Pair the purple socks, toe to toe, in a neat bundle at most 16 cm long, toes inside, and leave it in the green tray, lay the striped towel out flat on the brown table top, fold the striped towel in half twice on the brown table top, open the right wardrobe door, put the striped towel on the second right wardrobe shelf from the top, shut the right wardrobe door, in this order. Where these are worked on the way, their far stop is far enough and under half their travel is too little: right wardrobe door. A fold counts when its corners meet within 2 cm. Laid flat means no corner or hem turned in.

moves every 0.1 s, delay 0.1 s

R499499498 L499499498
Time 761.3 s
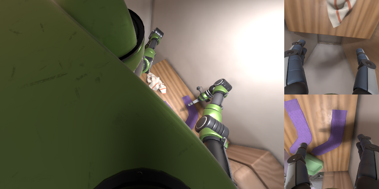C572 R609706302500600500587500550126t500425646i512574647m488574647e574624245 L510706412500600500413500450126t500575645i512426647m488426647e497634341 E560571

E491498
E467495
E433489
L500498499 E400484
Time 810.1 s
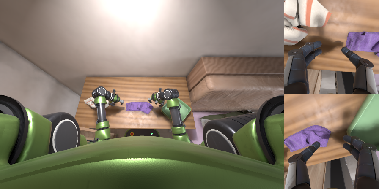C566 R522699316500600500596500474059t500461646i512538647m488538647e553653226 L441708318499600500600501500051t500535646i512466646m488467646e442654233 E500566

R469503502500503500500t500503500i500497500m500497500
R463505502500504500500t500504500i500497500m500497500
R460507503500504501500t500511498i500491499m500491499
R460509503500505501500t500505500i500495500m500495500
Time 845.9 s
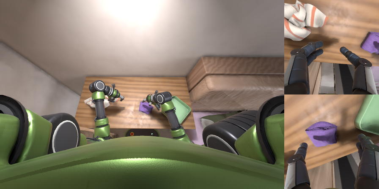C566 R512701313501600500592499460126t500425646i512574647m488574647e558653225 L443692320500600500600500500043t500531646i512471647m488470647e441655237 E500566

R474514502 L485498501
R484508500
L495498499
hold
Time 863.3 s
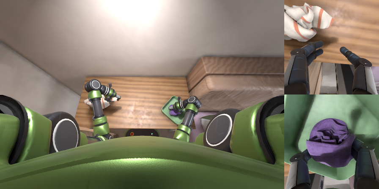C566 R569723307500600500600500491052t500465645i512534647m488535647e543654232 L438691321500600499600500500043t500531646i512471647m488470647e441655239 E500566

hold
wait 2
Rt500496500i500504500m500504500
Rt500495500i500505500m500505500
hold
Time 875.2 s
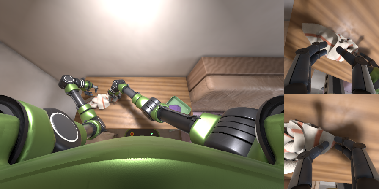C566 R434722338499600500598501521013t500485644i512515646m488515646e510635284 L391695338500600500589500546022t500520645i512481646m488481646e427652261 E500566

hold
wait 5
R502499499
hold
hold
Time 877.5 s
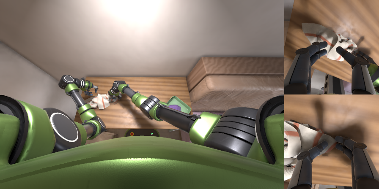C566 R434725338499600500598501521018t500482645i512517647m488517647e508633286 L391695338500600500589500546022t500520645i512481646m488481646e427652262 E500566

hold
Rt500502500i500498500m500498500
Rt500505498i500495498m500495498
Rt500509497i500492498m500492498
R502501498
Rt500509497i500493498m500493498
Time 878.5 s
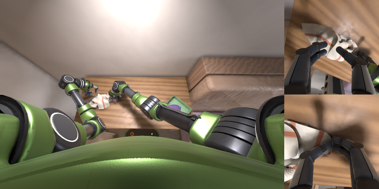C566 R435726338499600500598501521000t500492642i512509644m488509644e508633286 L391695338500600500589500546022t500520645i512481646m488481646e427652261 E500566

Rt500497502i500502501m500502502
hold
R502502499t500496502i500502501m500503502
Rt500499501i500500501m500501501
R502502499
Rt500502499i500497499m500498500
R502501499t500507497i500493497m500495498
R503501499t500513494i500489495m500490496
Rt500514493i500488495m500489496
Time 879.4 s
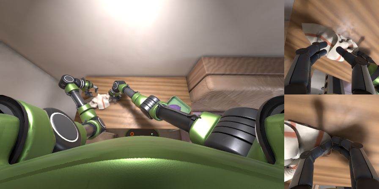C566 R435726338499600500598501521000t500492643i512508645m488508644e508633286 L391695338500600500589500546022t500520645i512481646m488481646e427652262 E500566

Rt500517491i500487494m500487494
Ri500487494
R502502499m500486494
hold
hold
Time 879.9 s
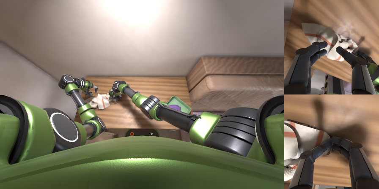C566 R435726338499600500598501521000t500492643i512507644m488508644e508633286 L391695338500600500589500546022t500520645i512481646m488481646e427652262 E500566

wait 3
R502498499
R503496498
R503491498t500518491
R503486498i500488494
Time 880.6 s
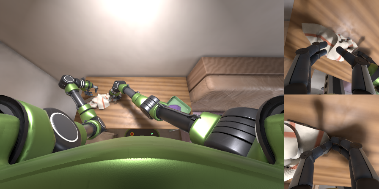C566 R435726338500600500598500521000t500497641i512505644m488504643e509634286 L391695338500600500589500546022t500520645i512481646m488481646e427652262 E500566

R504481498i500489495
R504480498m500490495
R504480499
R503482499m500489495
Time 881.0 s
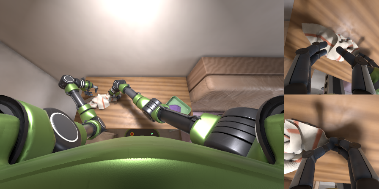C566 R436721338499600500598501521000t500499640i512503643m488503643e512637283 L391695338500600500589500546022t500520645i512481646m488481646e427652261 E500566

R502485499
R501488499
Rt500512494
R501495499
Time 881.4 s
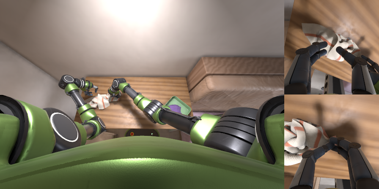C566 R436716338499600500598501521000t500499640i512503643m488503643e513638281 L391695338500600500589500546022t500520645i512481646m488481646e427652261 E500566

Ri500489495
Rt500512493
Rm500489495
hold
R502499499i500488494
R505496499500501500500t500513493
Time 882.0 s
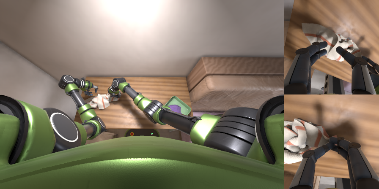C566 R437715338499600500598500521000t500499640i512503644m488503644e514638281 L391695338500600500589500546022t500520645i512481646m488481646e427652261 E500566

R509492498500502500500
R515486499500504500500m500488494
R520481499500505500500
R526477498500506500500
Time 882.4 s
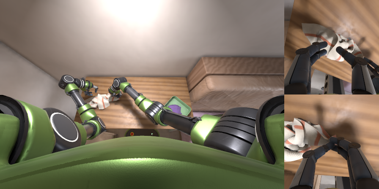C566 R439713337499600500598501519000t500499641i512503644m488503644e516640280 L391695338500600500589500546022t500520645i512481646m488481646e427652261 E500566

R529474497500507500500
R531474497500507499500
R532475497500507499500
R533477498500507499500
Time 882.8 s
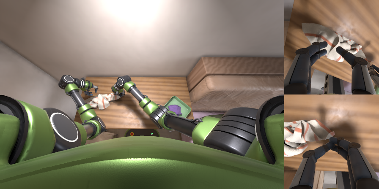C566 R448705337499600500599500512000t500499641i512503644m488503644e523645275 L391695338500600500589500546022t500520645i512481646m488481646e427652261 E500566

R535480499500508500500
R495503499500499500500
hold
R480511499500495500500
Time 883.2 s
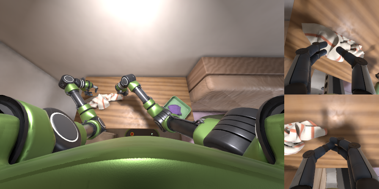C566 R453702337499600500600501507000t500499641i512503644m488503644e528648271 L390695338500600500589500546022t500520645i512481646m488481646e426652262 E500566

hold
R498500499
hold
Rt500511494i500489495m500490495
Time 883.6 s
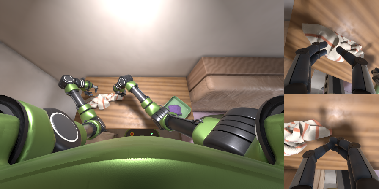C566 R450704337500600500599500510000t500499641i512503644m488503644e525646273 L391695338500600500589500546022t500520645i512481646m488481646e427652261 E500566

Rt500498502i500503502m500503502
Rt500474511i500522507m500522507
Rt500446509i500558506m500558506
Rt500434503i500565501m500565501
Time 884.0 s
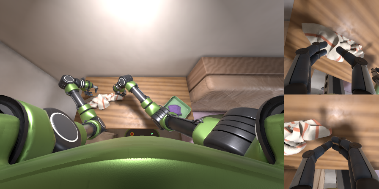C566 R450703337499600500599501510009t500487648i512513648m488513648e525646273 L390695338500600500589500546022t500520645i512481646m488481646e427652262 E500566

Rt500450496
Rt500472494i500525494m500525494
Rt500488496m500510497
hold
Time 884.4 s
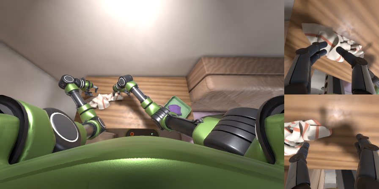C566 R450703337499600500599501510126t500428647i512571648m488571648e525646273 L391695338500600500589500546022t500520645i512481646m488481646e427652262 E500566

Rt500499500i500501500m500501500
Rt500505501i500497501m500496501
R500500500t500505500i500496500m500495500
R499500501t500505501i500496501m500496501
R498501501t500497499i500502499m500502499
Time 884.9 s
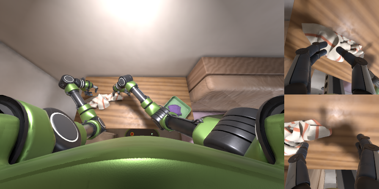C566 R450703337499600500599500510124t500429647i512571648m488570648e525646273 L391695338500600500589500546022t500520645i512481646m488481646e427652261 E500566

R498501501t500502499i500498499m500498499
R497501501t500508499i500491499m500491499
R497501502t500504501i500498501m500498501
R497501502t500499499i500501499m500501499
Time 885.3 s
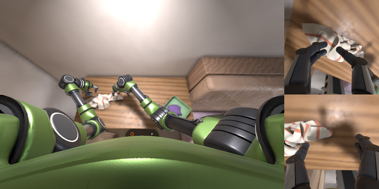C566 R449704338499600500599501510117t500432646i512567647m488567647e524646274 L391695338500600500589500546022t500520645i512481646m488481646e427652261 E500566

R497502501500501500500t500503499i500497499m500497499
R497502501t500509499i500491499m500490499
R496503500t500511500i500489500m500489500
R496503501t500511500i500489500m500488500
